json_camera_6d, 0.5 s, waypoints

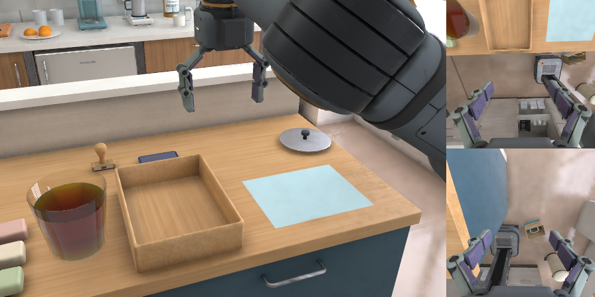R 540 -37 1207, 0 88 48, 94 -16 29, 106. L 1 -71 666, 0 88 48, 94 -16 29, 101. Camera 1503, 0 -88 -48
{"right": {"position": [0.540, -0.037, 1.207], "rotation": [-0.336, -0.451, 0.827, 0.942, -0.163, 0.294], "gripper": 0.106}, "left": {"position": [0.001, -0.071, 0.666], "rotation": [-0.329, -0.452, 0.829, 0.944, -0.160, 0.288], "gripper": 0.101}}

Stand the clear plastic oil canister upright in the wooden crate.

{"right": {"position": [0.540, -0.037, 1.207], "rotation": [-0.336, -0.452, 0.826, 0.942, -0.162, 0.294], "gripper": 0.106}, "left": {"position": [-0.051, -0.067, 0.671], "rotation": [-0.174, -0.479, 0.861, 0.985, -0.065, 0.162], "gripper": 0.030}}
